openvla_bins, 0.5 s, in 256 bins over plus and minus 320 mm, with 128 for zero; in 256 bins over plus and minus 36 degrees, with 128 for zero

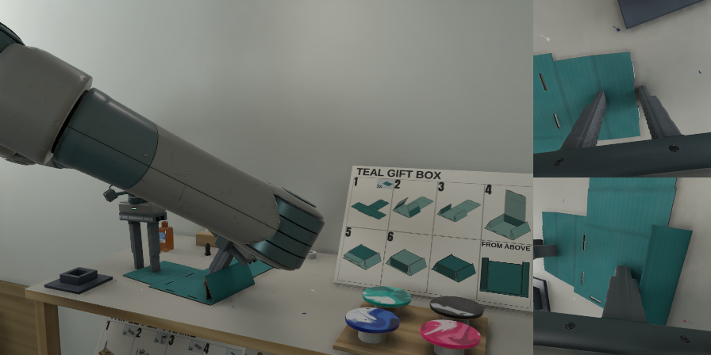R -130 241 1162, -44 78 45, 67 62 -41, 0. L -306 225 1284, 6 99 10, -81 -1 59, 51. Base. Camera 421, -1 -99 -15

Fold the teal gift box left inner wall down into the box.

128 128 128 128 128 128 0 132 128 125 128 128 128 102 128 128 128
